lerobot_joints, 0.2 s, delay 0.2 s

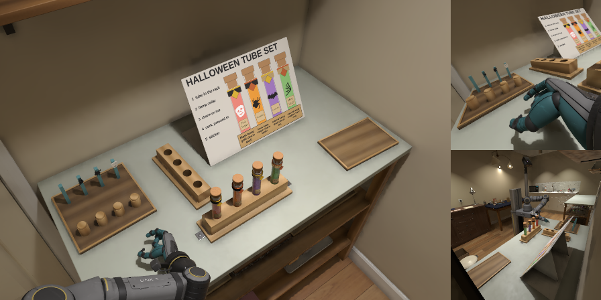R joints -32 83 -59 136 -9 -94 131, 451 -123 44, 66 58 -47, 66 -75 1, 28, tips 13 11 105, 13 67 105, 5 37 62. Torso joints 592. Base. Camera -73 -12 960, 55 -39 -74, -58 -82 0
{"j1.pos": -31.9, "j2.pos": 82.5, "j3.pos": -58.6, "j4.pos": 135.8, "j5.pos": -8.9, "j6.pos": -94.3, "j7.pos": 130.8, "grip.pos": 35, "thumb_x.pos": 13.0, "thumb_y.pos": 10.9, "thumb_z.pos": 104.7, "index_x.pos": 12.9, "index_y.pos": 67.2, "index_z.pos": 104.9, "middle_x.pos": 5.4, "middle_y.pos": 36.6, "middle_z.pos": 61.9, "t1.pos": 592.0, "forward.pos": 0.0, "left.pos": 0.0, "turn_left.pos": 0.0}

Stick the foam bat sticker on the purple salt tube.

{"j1.pos": -32.5, "j2.pos": 82.9, "j3.pos": -56.9, "j4.pos": 135.0, "j5.pos": -7.2, "j6.pos": -93.1, "j7.pos": 130.2, "grip.pos": 34, "thumb_x.pos": 13.3, "thumb_y.pos": 10.9, "thumb_z.pos": 104.7, "index_x.pos": 13.8, "index_y.pos": 65.7, "index_z.pos": 104.9, "middle_x.pos": 5.4, "middle_y.pos": 36.6, "middle_z.pos": 62.0, "t1.pos": 591.5, "forward.pos": 0.0, "left.pos": 0.2, "turn_left.pos": 0.0}
